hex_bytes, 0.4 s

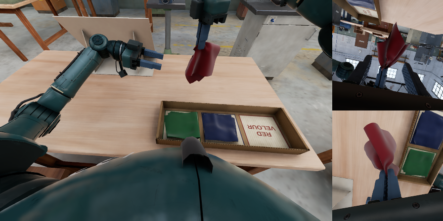R 112 191 425, 1 100 0, 36 0 -93, 3. L -26 254 432, 97 21 -9, 9 1 100, 60. Base. Head 10 52. Camera 441, 0 79 62, 100 0 0

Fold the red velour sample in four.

8098087A9800801B61F6E78A83387880467780B73D800800800800800
